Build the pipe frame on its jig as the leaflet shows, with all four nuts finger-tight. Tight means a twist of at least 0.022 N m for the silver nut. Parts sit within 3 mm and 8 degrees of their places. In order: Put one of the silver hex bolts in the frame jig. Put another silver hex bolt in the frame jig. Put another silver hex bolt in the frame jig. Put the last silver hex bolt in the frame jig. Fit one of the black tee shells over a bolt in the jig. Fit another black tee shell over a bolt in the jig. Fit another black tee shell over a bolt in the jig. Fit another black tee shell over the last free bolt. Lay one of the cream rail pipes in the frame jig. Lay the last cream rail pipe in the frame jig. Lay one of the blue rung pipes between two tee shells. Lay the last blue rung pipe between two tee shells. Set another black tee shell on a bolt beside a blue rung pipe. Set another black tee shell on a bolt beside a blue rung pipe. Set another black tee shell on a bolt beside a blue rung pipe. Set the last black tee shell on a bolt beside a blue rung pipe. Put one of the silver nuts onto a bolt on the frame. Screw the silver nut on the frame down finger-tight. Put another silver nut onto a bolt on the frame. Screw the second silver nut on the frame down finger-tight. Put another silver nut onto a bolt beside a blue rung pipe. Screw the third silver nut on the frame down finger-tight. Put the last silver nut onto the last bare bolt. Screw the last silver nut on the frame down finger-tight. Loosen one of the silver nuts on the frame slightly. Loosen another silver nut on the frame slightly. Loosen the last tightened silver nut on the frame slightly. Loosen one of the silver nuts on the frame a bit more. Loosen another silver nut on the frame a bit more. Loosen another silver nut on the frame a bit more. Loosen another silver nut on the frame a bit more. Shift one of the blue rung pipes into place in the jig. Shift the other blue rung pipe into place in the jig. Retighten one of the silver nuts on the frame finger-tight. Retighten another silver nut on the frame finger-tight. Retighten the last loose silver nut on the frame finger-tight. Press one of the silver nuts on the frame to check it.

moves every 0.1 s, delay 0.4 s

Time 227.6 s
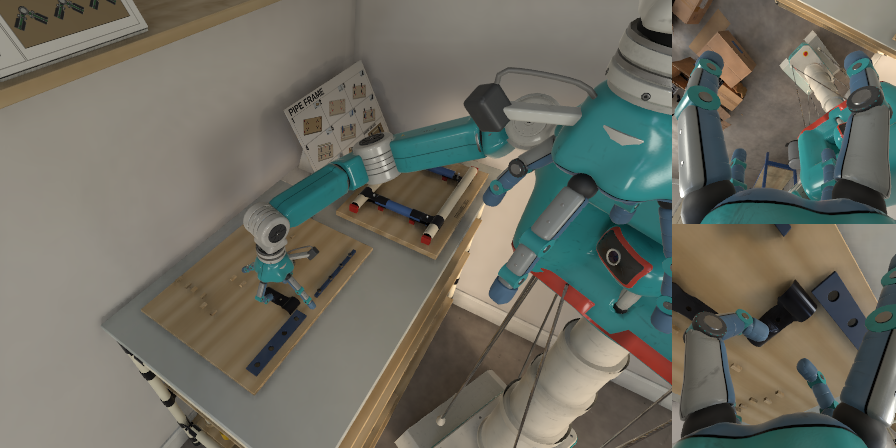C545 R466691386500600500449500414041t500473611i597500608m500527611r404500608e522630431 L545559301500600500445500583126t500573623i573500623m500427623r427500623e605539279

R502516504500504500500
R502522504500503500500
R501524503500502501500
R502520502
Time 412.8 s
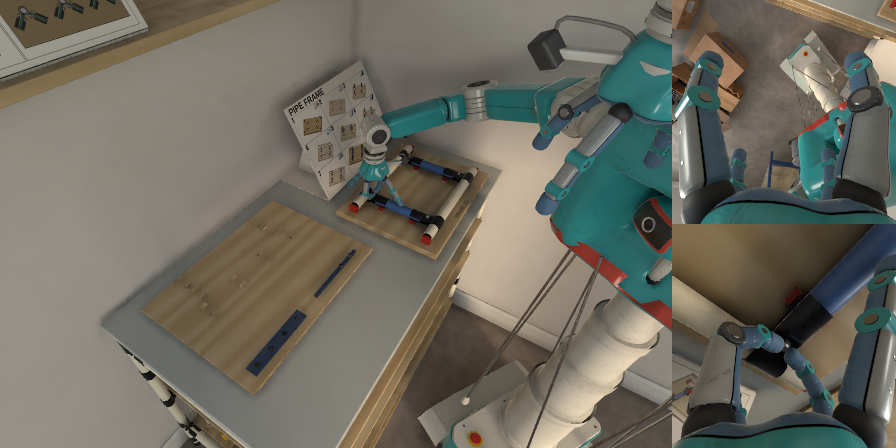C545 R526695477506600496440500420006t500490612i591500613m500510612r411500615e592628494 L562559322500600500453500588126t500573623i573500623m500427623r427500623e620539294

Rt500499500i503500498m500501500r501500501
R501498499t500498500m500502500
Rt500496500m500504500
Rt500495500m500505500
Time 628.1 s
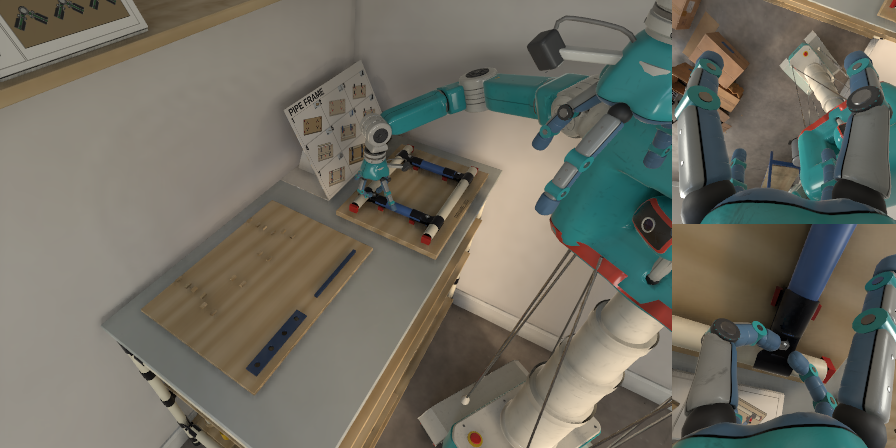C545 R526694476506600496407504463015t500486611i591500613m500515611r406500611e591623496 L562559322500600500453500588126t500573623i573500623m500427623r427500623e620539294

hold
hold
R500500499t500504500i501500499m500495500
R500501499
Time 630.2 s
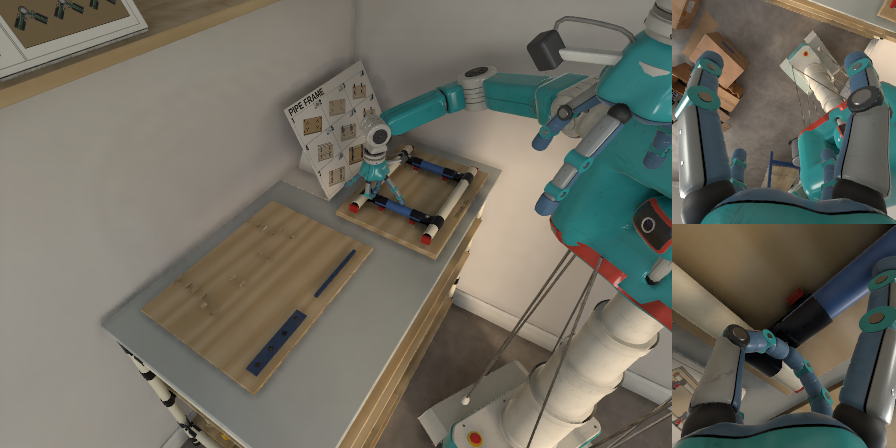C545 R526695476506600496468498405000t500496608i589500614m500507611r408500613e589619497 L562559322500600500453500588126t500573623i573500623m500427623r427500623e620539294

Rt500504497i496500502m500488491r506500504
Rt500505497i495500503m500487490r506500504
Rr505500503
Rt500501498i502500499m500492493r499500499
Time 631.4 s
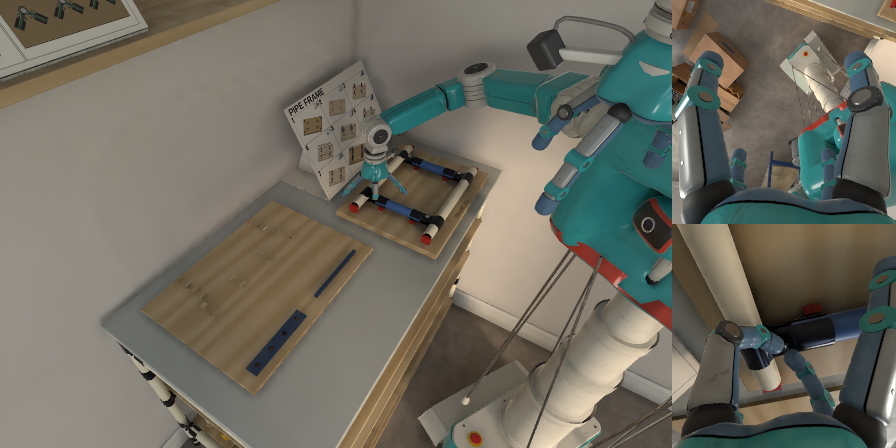C545 R526695476506600496501496400011t500487611i592500612m500512611r406500610e589618497 L562559322500600500453500588126t500573623i573500623m500427623r427500623e620539294

R501487500501500502500
R503477499502502504500
R511473493503513504500
R520476487503526504500
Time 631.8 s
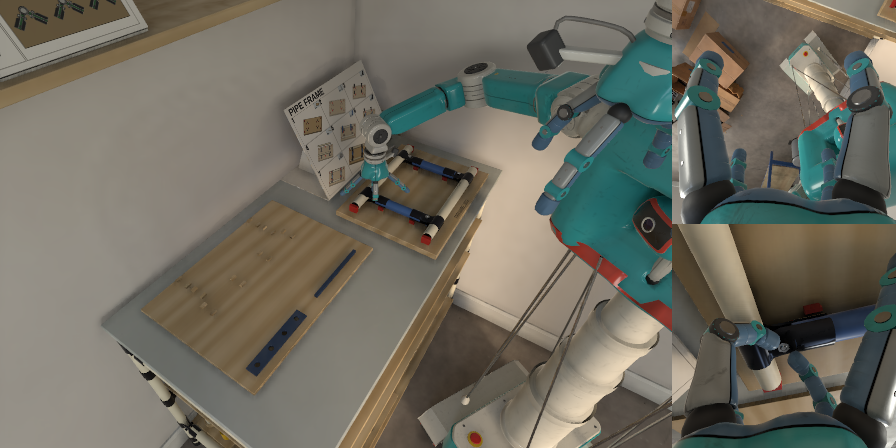C545 R526694476506600496501496400016t500485611i596500609m500515611r405500610e589618497 L562559322500600500453500588126t500573623i573500623m500427623r427500623e620539294

R529484482502537503500
R534491479501544502500
R536495477500546502500e526513503
R535498476499547502500e526518501
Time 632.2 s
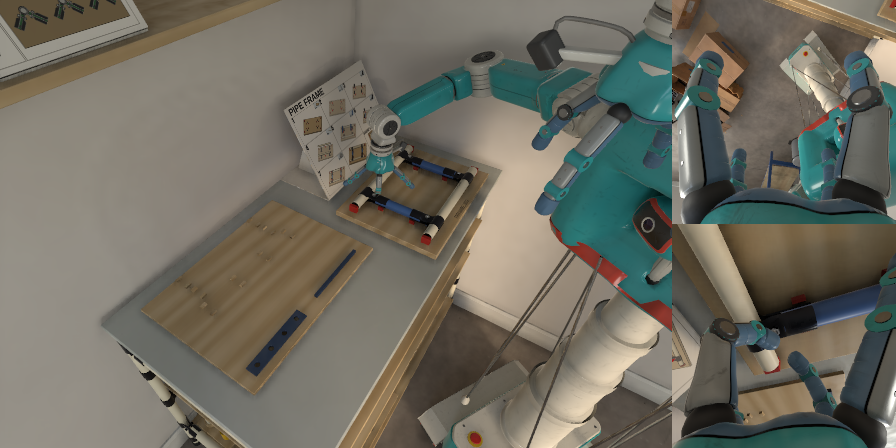C545 R531684474499600500481500402016t500485611i596500609m500515611r405500610e595610501 L562559322500600500453500588126t500573623i573500623m500427623r427500623e620539295

R535500476499548502500e525520499
R535502477499547502500
R533507478499544503500
R529513480499539503500
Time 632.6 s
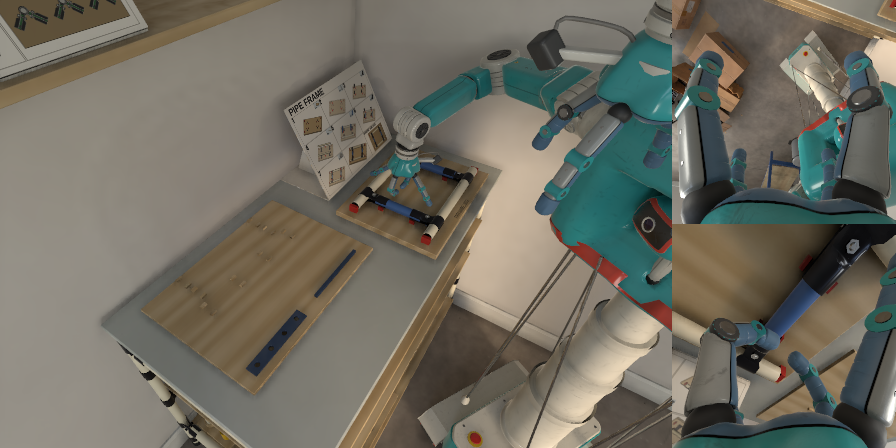C545 R546682464497600502423499436016t500485611i596500609m500515611r405500610e606614503 L562559322500600500453500588126t500573623i573500623m500427623r427500623e620539294

R519517487499525501500
R508518494499511500500
R502512499
hold
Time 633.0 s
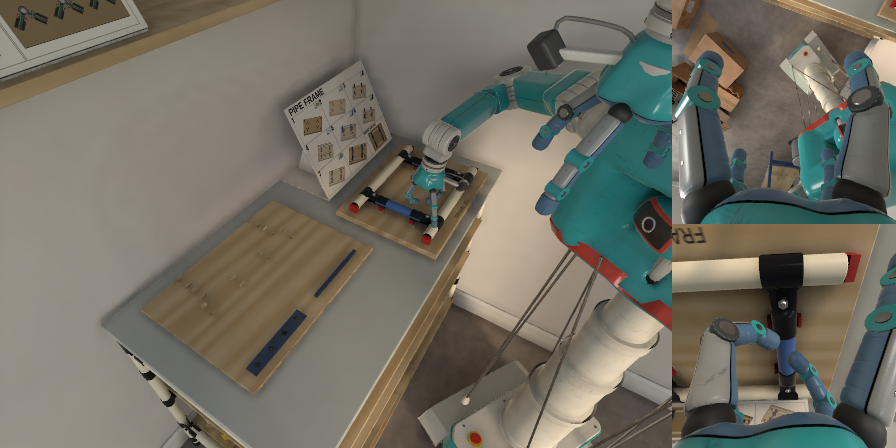C545 R561686454494600504400494497016t500485611i596500609m500515611r405500610e617625501 L562559322500600500453500588126t500573623i573500623m500427623r427500623e620539294

R500498500500500500500
R500498500
R500499500
R500506501501497500500
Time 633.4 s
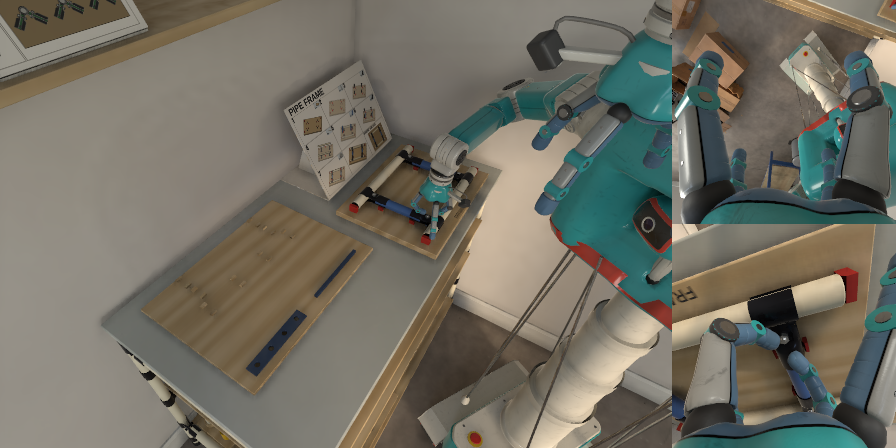C545 R563692453494600503400494507016t500485611i596500609m500515611r405500610e620629499 L562559322500600500453500588126t500573623i573500623m500427623r427500623e620539294

R500511501501495500500
R500507500
R500502500
Rm500500501
hold
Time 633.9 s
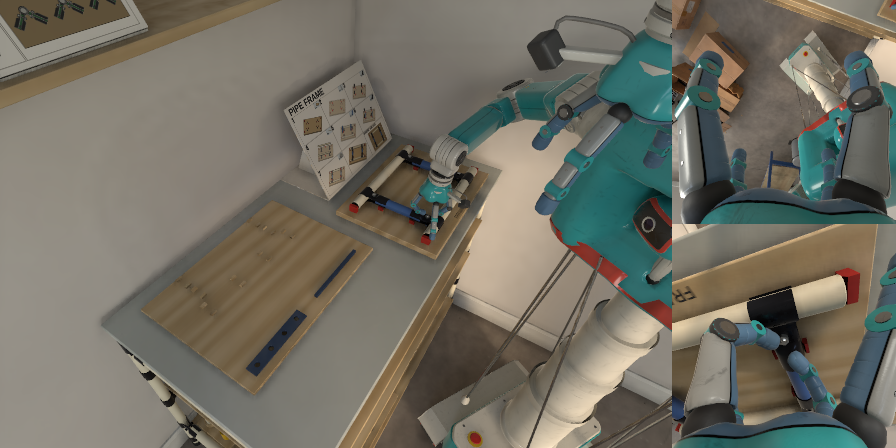C545 R562694453494600504400494504016t500485611i596500609m500515611r405500610e619630499 L562559322500600500453500588126t500573623i573500623m500427623r427500623e620539294

Rt500504500m500497501r499500499
Rm500496501
R501501501t500505500m500496501
R501501501500499500500t500504500m500496501r498500498
R502500501500498500500t500500501m500496501
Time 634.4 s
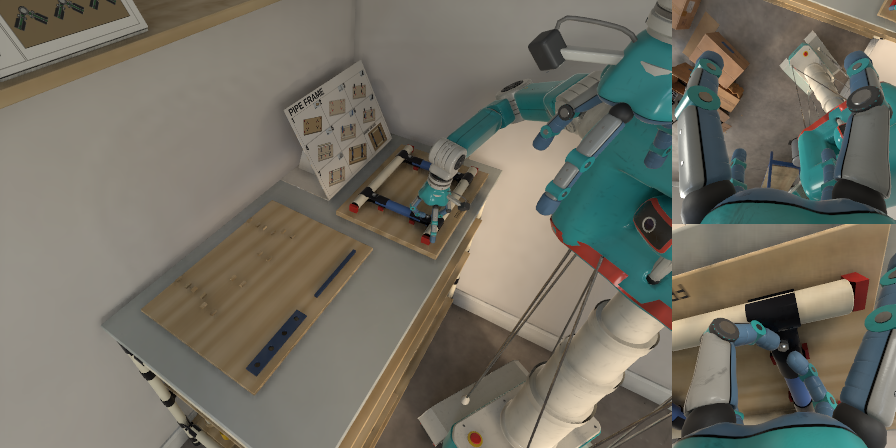C545 R562695453494600504400494502014t500486611i596500609m500513610r405500610e619630498 L562559322500600500453500588126t500573623i573500623m500427623r427500623e620539294

R501500501500498500500t500499500
R500500501500495500500m500496500
R501500501501479499500t500504498i499500501m500497498r498500498
R501500501502462498500t500509494i496500504m500490492r501500500
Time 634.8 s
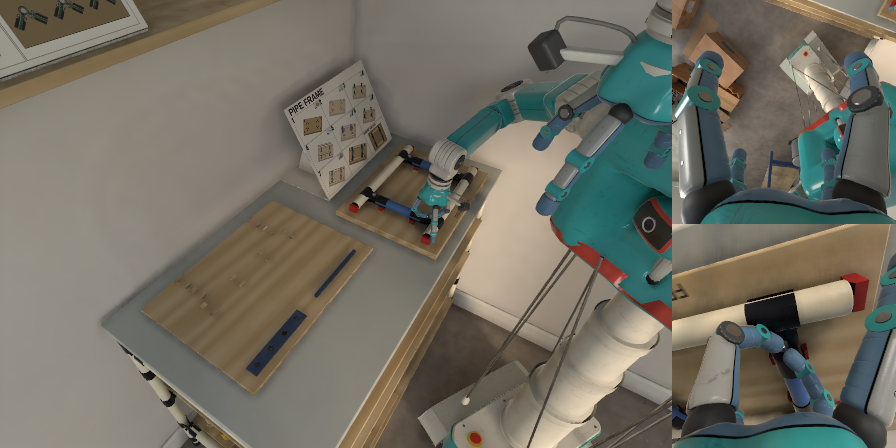C545 R562695453494600504400494501004t500491611i596500609m500508611r406500610e619630499 L562559322500600500453500588126t500573623i573500623m500427623r427500623e620539294

R501500501503454498500t500514489i495500504m500484485r503500502
R501499501503453498500t500515488i495500504m500482484r505500504
R501499501503453498500i495500504r504500503
R500500501503453498500i495500504r503500502
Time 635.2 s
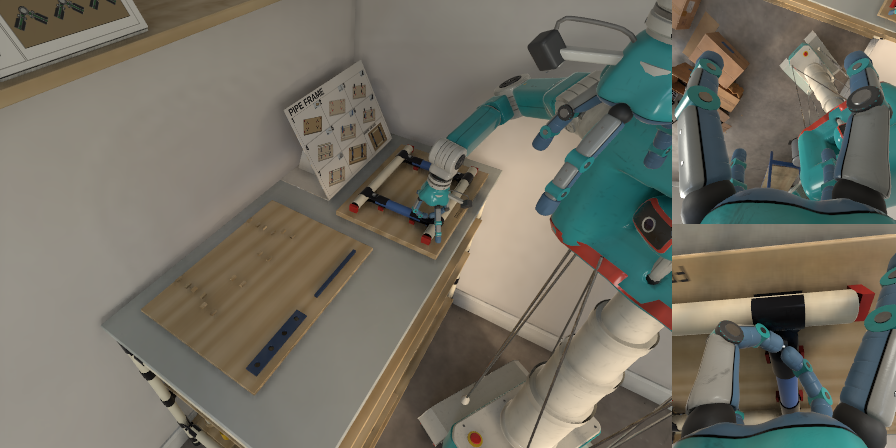C545 R562695453494600504405495470003t500490611i595500609m500507610r407500611e615624501 L562559322500600500453500588126t500573623i573500623m500427623r427500623e620539294

R501500500502454498500i494500504
R501499500502454498500
R501500501503453498500i495500503r499500499
R501500501503456498500i494500503e482480498
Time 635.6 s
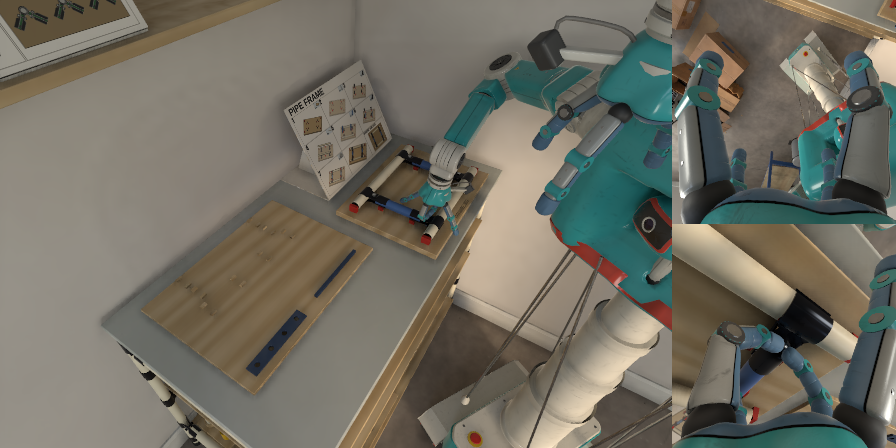C545 R562695453494600504448500415003t500491611i589500614m500507610r414500617e606612503 L562559322500600500453500588126t500573623i573500623m500427623r427500623e620539294

R501500501502473499500
Ri495500503r497500498
Ri495500503
hold
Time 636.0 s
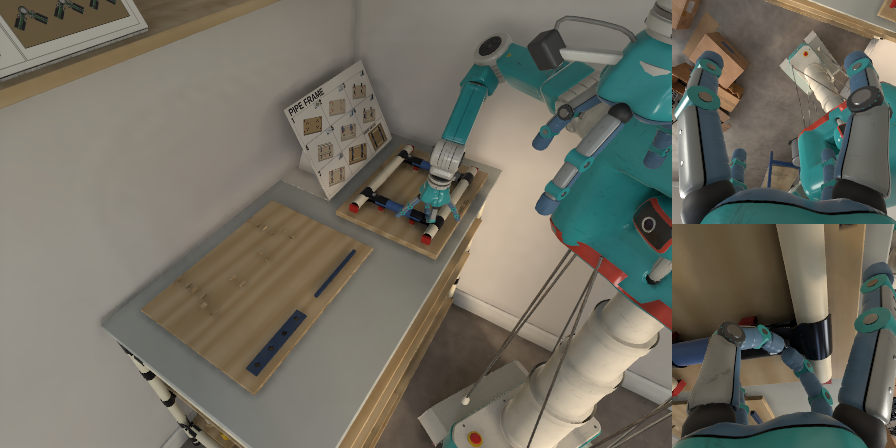C545 R562695453494600504514505401003t500491611i583500618m500507610r418500620e597601503 L562559322500600500453500588126t500573623i573500623m500427623r427500623e620539294

hold
R500499501t500510492i500500499m500487490r498500499
Rt500503498i501500499m500496498r499500500
R500498500t500499500i502500499m500501500r501500500
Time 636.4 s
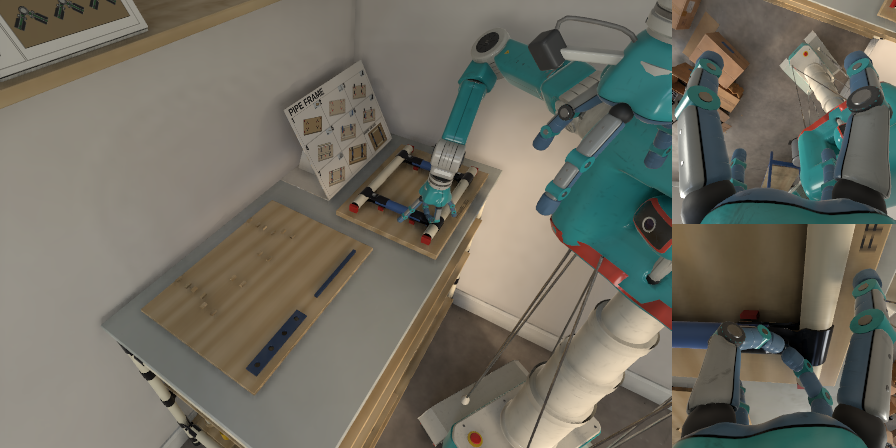C545 R562695453494600504522505403003t500491611i577500622m500507610r418500620e596601503 L562559322500600500453500588126t500573623i573500623m500427623r427500623e620539294

Rt500497500m500502500r501500500
Rt500496500m500504500r501500501
Rt500494500i501500500m500506500r498500499
R499498501t500494501i509500495m500506501r492500495
Rt500495501i511500493r491500494
Ri513500491
Rt500497501r495500496
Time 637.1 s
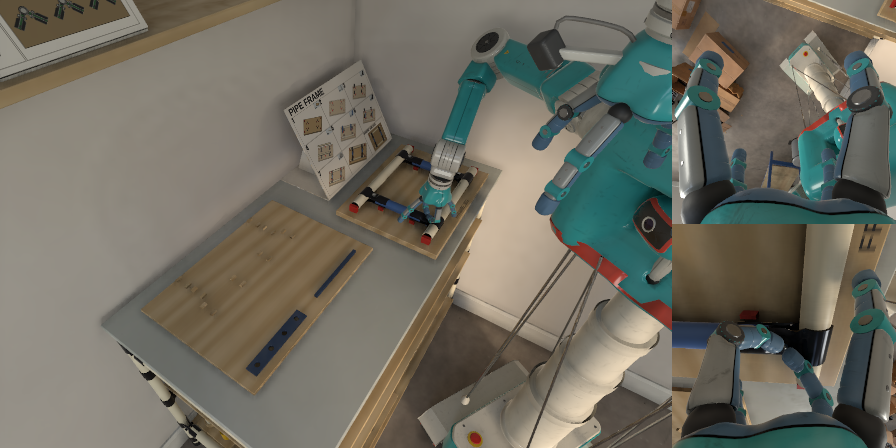C545 R563695453494600504522505403006t500489611i578500621m500509610r419500620e596600503 L562559322500600500453500588126t500573623i573500623m500427623r427500623e620539294

R500498500499511500500i508500494r496500497
R500498500498531501500r497500497
R501498500497545502500t500502500r497500497
R501497500497549502500i501500499r497500497
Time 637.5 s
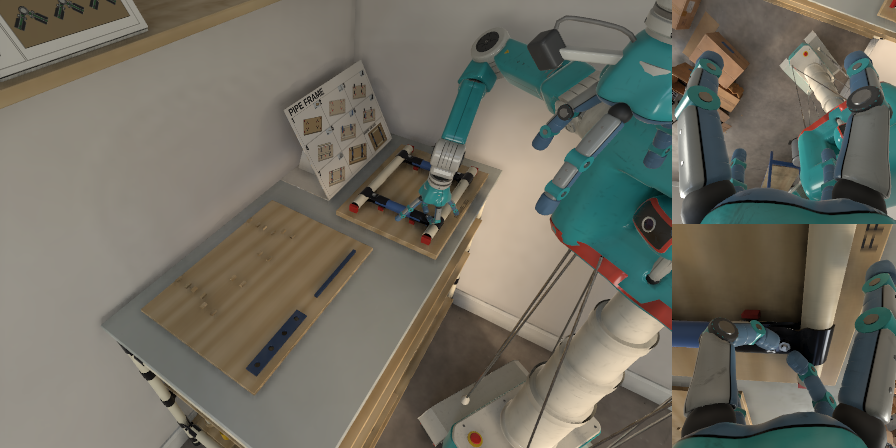C545 R562694453494600504522505403016t500484611i590500614m500514611r410500614e596600503 L562559322500600500453500588126t500573623i573500623m500427623r427500623e620539294

R501498500497548502500r496500497
R500500500497549502500t500501500r496500497
R500500500498538501500t500501500
R500499500499518501500r497500497e509514497
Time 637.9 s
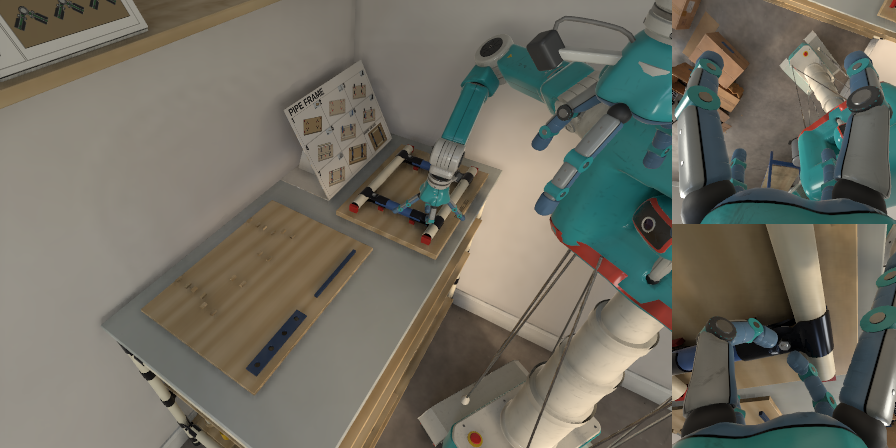C545 R562694453494600504472502404017t500484611i596500609m500514611r410500614e604608504 L562559322500600500453500588126t500573623i573500623m500427623r427500623e620539294

Rr497500497
Rr497500497
Rr498500498
R500499500t500505500m500495500r497500497
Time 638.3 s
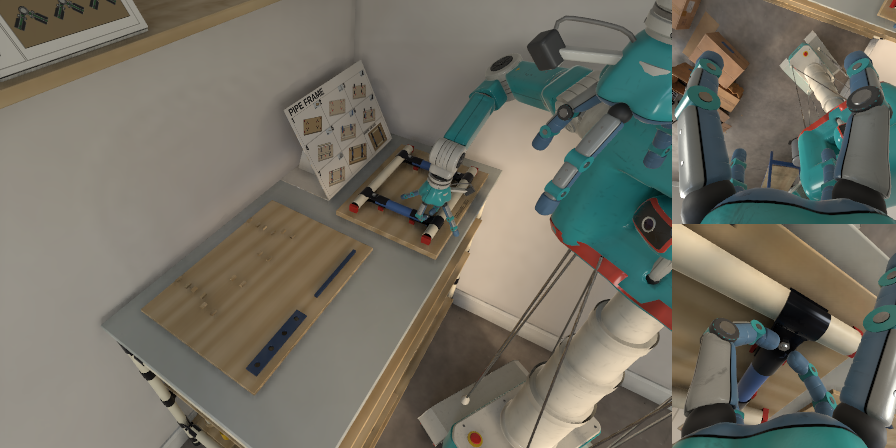C545 R562694453494600504422498438015t500485611i596500609m500514611r407500611e611617503 L562559322500600500453500588126t500573623i573500623m500427623r427500623e620539294

R500500500
R500500500500499500500t500505500
Rt500505500m500495500
R500499500500498500500t500500499m500495500
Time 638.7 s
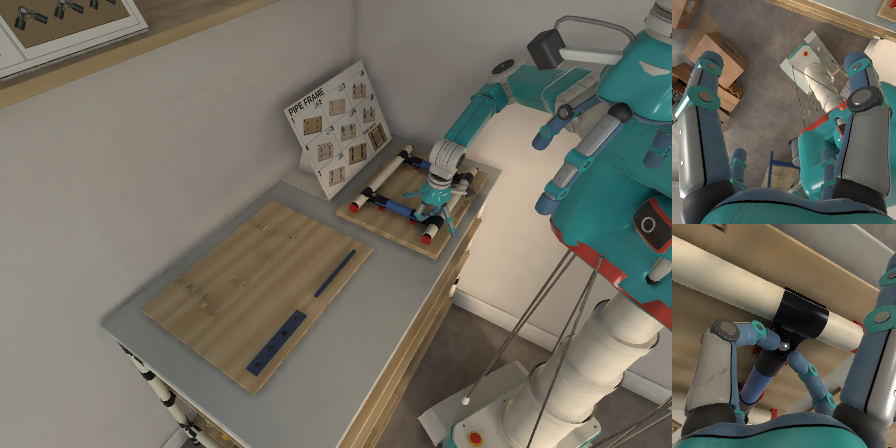C545 R562695453494600504421497439013t500487611i596500609m500513611r407500612e611618503 L562559322500600500453500588126t500573623i573500623m500427623r427500623e620539294

R500500500500497500500t500502498m500497498
R500500500501490499500t500504496i498500502m500495495r498500498
R501500501502478499500t500505497i497500503r499500499
R501500500502469499500
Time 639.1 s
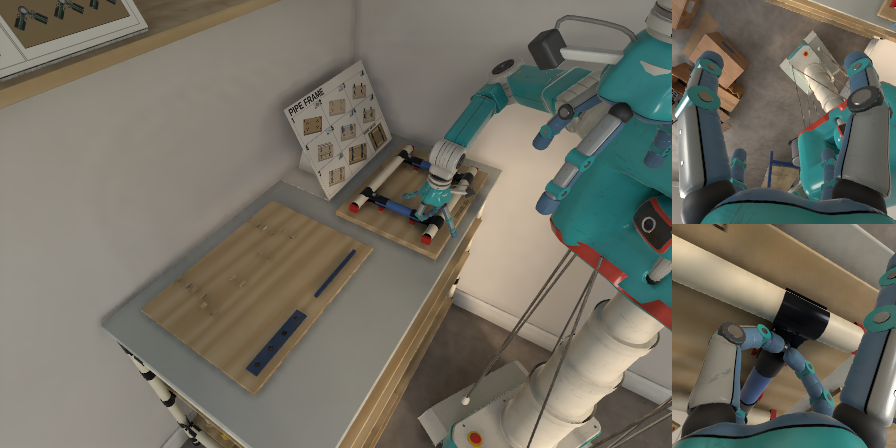C545 R562695453494600504422497437005t500490612i596500609m500509612r407500612e611618503 L562559322500600500453500588126t500573623i573500623m500427623r427500623e620539294

R500499500502466498500m500494496r499500499
R500499500502465498500t500505497i498500501m500492495r499500499
R500499500501465499500
R501499500501466499500t500506496i498500501m500491494r499500499
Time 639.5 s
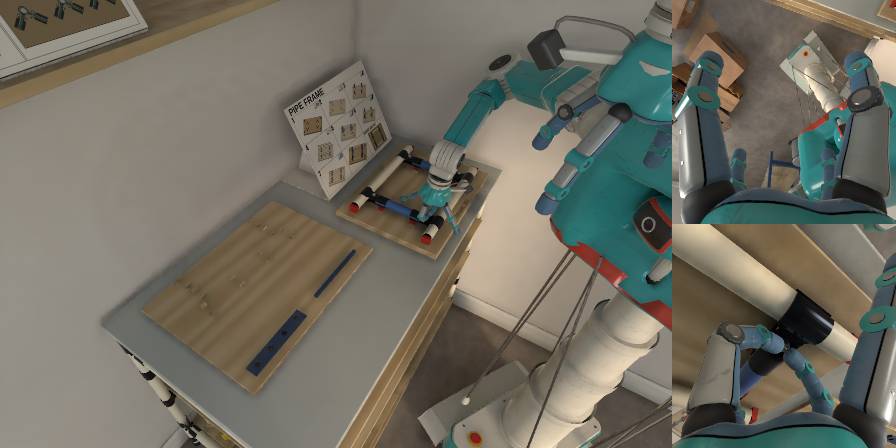C545 R562695453494600504444500417005t500491611i594500611m500509611r409500613e607613503 L562559322500600500453500588126t500573623i573500623m500427623r427500623e620539294

R501499501502466499500t500507496i495500504m500490493r499500499
R500499501502466498500
R500499500502466498500t500508495i495500504m500488492r499500499
R500500500502474499500
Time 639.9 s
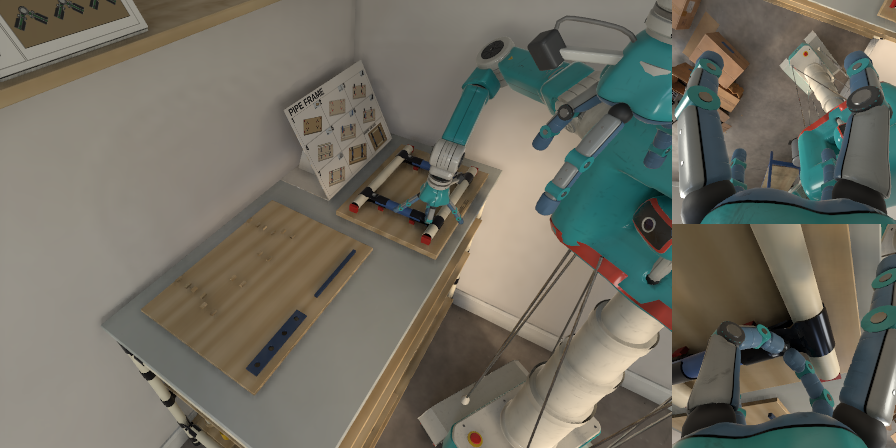C545 R562695453494600503494503400005t500490611i591500612m500509611r411500614e600604503 L562559322500600500453500588126t500573623i573500623m500427623r427500623e620539294

R499500500501487500500t500509493i499500500m500487490
Rm500487489r498500499
Rt500510492i499500500m500486489
Ri496500502m500485488r499500499
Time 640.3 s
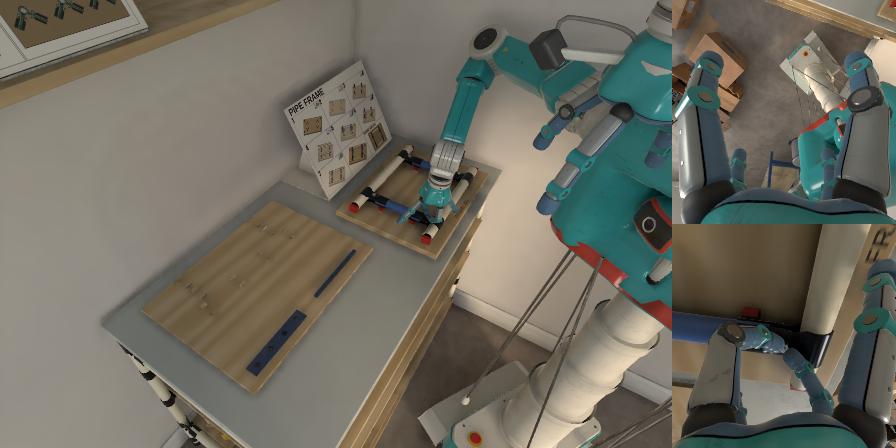C545 R563695453495600504540506409005t500491612i586500617m500509611r413500616e593597502 L562559322500600500453500588126t500573623i573500623m500427623r427500623e620539294

R498500500t500506496i498500501m500492494
Rt500500499i501500500m500501500r501500501
R498499500t500498500m500502500
Rt500497500m500503500
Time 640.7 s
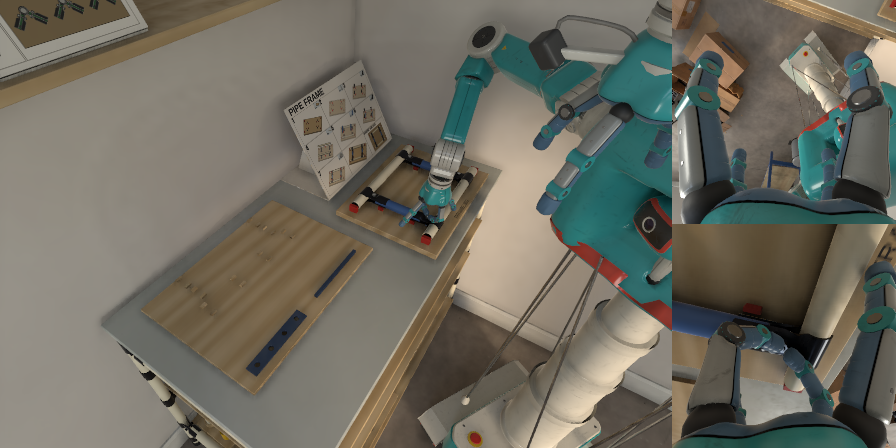C545 R563695453495600504543505410005t500490612i584500617m500509611r412500616e593596502 L562559322500600500453500588126t500573623i573500623m500427623r427500623e620539294

Rt500495500m500505500
hold
Rt500495501m500507502
Rt500494501m500507503
Rt500494502m500508504
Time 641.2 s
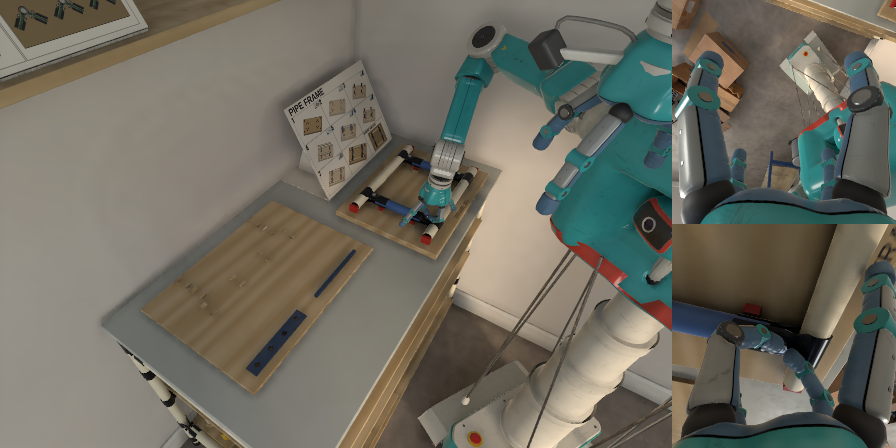C545 R563695453495600503543505410006t500490611i586500617m500508609r413500616e593596502 L562559322500600500453500588126t500573623i573500623m500427623r427500623e620539294

R497498501t500494502m500508504
R498498501500516501500t500495502e509510503
R498497501498538502500
R499497501497552503500t500503499i510500492m500496498r491500492
